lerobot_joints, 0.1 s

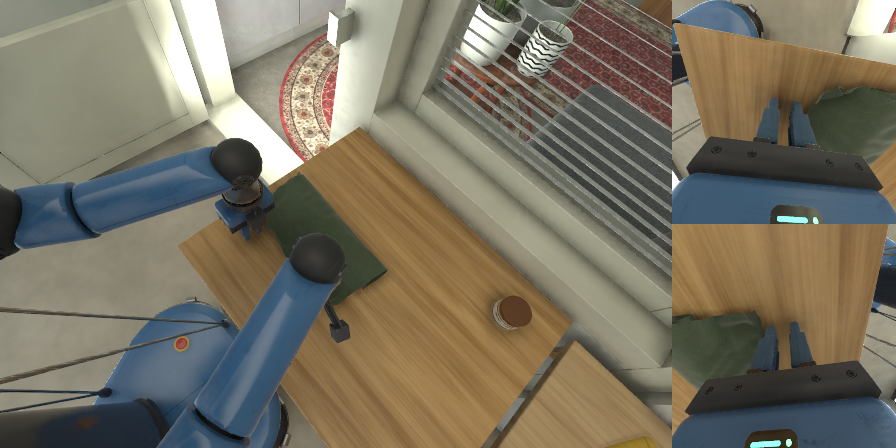R joints -21 -1 97 1 -98 -69, 394 -93 22, -5 0 -100, -100 0 5, 20. L joints -19 -1 97 1 -98 -71, 397 103 22, -5 0 -100, 100 0 -5, 18. Torso joints 733. Base. Camera 293 -200 679, 35 27 -90, 76 -65 9
{"right_j1.pos": -20.6, "right_j2.pos": -1.3, "right_j3.pos": 96.5, "right_j4.pos": 1.2, "right_j5.pos": -98.1, "right_j6.pos": -69.4, "right_grip.pos": 21, "left_j1.pos": -19.0, "left_j2.pos": -1.4, "left_j3.pos": 96.6, "left_j4.pos": 0.9, "left_j5.pos": -97.8, "left_j6.pos": -71.0, "left_grip.pos": 19, "t1.pos": 732.5, "forward.pos": 0.0, "left.pos": 0.0, "turn_left.pos": 0.0}

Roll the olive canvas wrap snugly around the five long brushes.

{"right_j1.pos": -20.6, "right_j2.pos": -2.4, "right_j3.pos": 100.8, "right_j4.pos": 0.7, "right_j5.pos": -99.8, "right_j6.pos": -69.4, "right_grip.pos": 32, "left_j1.pos": -19.0, "left_j2.pos": -2.5, "left_j3.pos": 101.0, "left_j4.pos": 0.3, "left_j5.pos": -99.6, "left_j6.pos": -71.0, "left_grip.pos": 32, "t1.pos": 732.6, "forward.pos": 0.0, "left.pos": 0.0, "turn_left.pos": 0.0}
